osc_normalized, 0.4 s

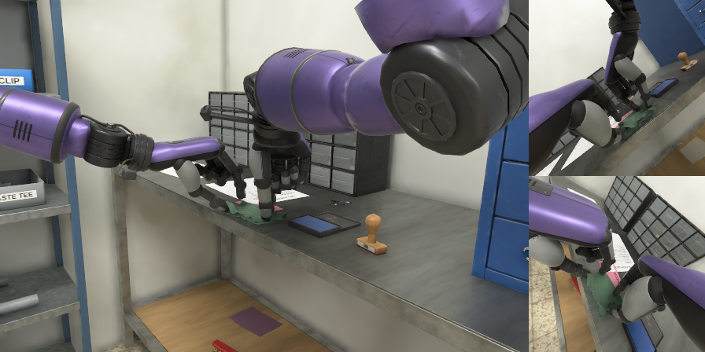R 617 -405 907, 1 0 -100, 100 -7 1, 8, tips 27 60 217, 27 111 219, 11 76 128, -17 71 114, -37 68 103. L 658 -304 919, 32 -50 -80, -43 68 -59, 8, tips 26 -57 217, 28 -107 219, 11 -76 129, -17 -71 116, -37 -68 104. Camera -349 -502 1207, 97 11 -22, 11 -99 1

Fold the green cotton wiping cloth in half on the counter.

[0.000, 0.000, 0.000, 0.000, 0.000, 0.000, 0.89, 0.000, 0.000, 0.000, 0.000, 0.000, 0.000, 0.000, 0.000, 0.000, 0.000, 0.000, 0.000, 0.000, 0.000, 0.000, -0.144, 0.166, 0.038, 0.016, 0.002, -0.006, 0.85, 0.001, 0.012, 0.002, 0.000, 0.000, 0.000, 0.000, 0.000, 0.000, 0.000, 0.000, 0.000, 0.000, 0.000, 0.000]
